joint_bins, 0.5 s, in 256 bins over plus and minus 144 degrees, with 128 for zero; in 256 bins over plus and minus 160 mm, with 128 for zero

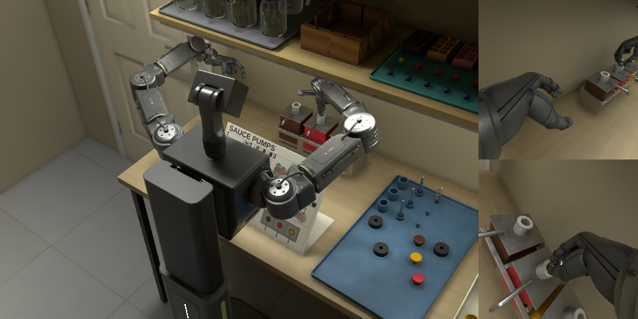R joints 104 20 -102 81 80 -56 41, 622 0 212, 0 0 -100, 90 43 0, 9, tips 14 27 105, 21 47 106, 6 50 105, -8 36 47, -18 35 43. L joints 99 66 -98 67 139 -63 -10, 580 359 243, -16 -62 -77, -97 26 0, 49, tips 13 -8 104, 20 -70 106, 5 -70 106, -8 -34 55, -18 -33 50. Torso joints 729. Base. Camera -767 -805 1391, 56 50 -66, 62 -78 -6

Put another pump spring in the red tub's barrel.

128 128 128 128 128 128 128 0 128 128 127 128 128 128 128 128 128 128 128 128 128 128 128 128 128 128 128 128 128 128 154 128 128 128 128 128 128 128 128 128 128 128 128 128 128 128 128 128 128 128
